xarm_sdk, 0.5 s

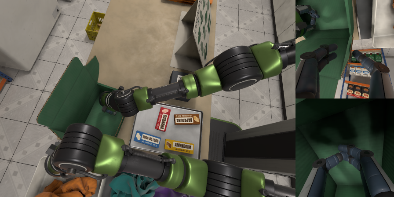R 776 41 13, 17 4 -98, -95 26 -16, 0, tips 0 4 137, 12 -6 141, -12 -4 142. L 816 216 198, 39 -30 -87, 36 92 -16, 34, tips 0 26 145, 12 -24 147, -12 -25 147. Base. Camera 590 201 727, 3 -34 -94, -97 -24 5
right.set_servo_cartesian([775.7, 40.7, 12.8, -170.9, 4.7, -104.7])
right.set_gripper_position(0)
right.move_thumb(0.0, 4.1, 137.5)
right.move_index(11.5, -5.9, 140.7)
right.move_middle(-11.5, -4.2, 142.1)
left.set_servo_cartesian([816.2, 215.8, 198.0, -169.9, 27.6, 163.6])
left.set_gripper_position(231)
left.move_thumb(0.0, 26.4, 145.4)
left.move_index(11.5, -24.4, 146.5)
left.move_middle(-11.5, -25.3, 147.0)
base.move(0.0, 0.0, 0.0)

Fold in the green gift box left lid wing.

right.set_servo_cartesian([769.2, 40.3, -2.9, -171.6, 4.8, -104.9])
right.move_thumb(0.0, 18.4, 129.1)
right.move_index(11.5, -18.3, 134.1)
right.move_middle(-11.5, -18.4, 133.1)
left.set_servo_cartesian([807.5, 189.4, 197.5, -164.2, 28.5, 170.0])
left.set_gripper_position(229)
left.move_thumb(0.0, 26.5, 145.4)
left.move_index(11.5, -23.9, 146.5)
left.move_middle(-11.5, -24.4, 146.9)
base.move(-0.1, 0.0, 0.0)
